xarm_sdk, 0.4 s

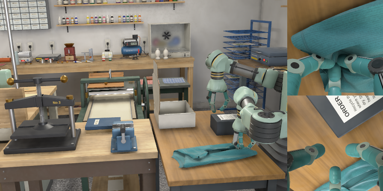R 418 -147 143, 0 0 -100, -41 91 0, 34, tips 0 -25 147, 22 13 146, -22 13 147. L 353 43 14, 0 -1 -100, 91 41 -1, 1, tips 0 11 144, 6 -5 142, -5 -4 142. Base. Camera 853 1266 622, -6 -96 -27, -100 7 -3
right.set_servo_cartesian([418.0, -147.4, 143.2, -179.9, 0.1, -155.5])
right.set_gripper_position(205)
right.move_thumb(0.0, -24.9, 146.7)
right.move_index(21.9, 12.6, 146.4)
right.move_middle(-21.8, 12.7, 146.5)
left.set_servo_cartesian([353.3, 43.1, 13.8, -179.7, 0.3, 114.0])
left.set_gripper_position(8)
left.move_thumb(0.0, 11.0, 144.3)
left.move_index(6.5, -5.3, 142.3)
left.move_middle(-5.3, -3.9, 142.3)
base.move(0.0, 0.0, 0.0)

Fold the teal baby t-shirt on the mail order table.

right.set_servo_cartesian([418.7, -147.3, 142.9, -179.9, 0.0, -155.5])
right.set_gripper_position(204)
right.move_thumb(0.0, -25.0, 146.7)
right.move_index(22.0, 12.6, 146.3)
right.move_middle(-21.9, 12.6, 146.5)
left.set_servo_cartesian([357.5, 44.5, 10.9, -179.6, 0.2, 114.0])
left.set_gripper_position(0)
left.move_thumb(0.0, 7.2, 142.5)
left.move_index(4.5, -2.3, 141.3)
left.move_middle(-2.1, -1.3, 141.2)
base.move(0.1, 0.0, 0.0)
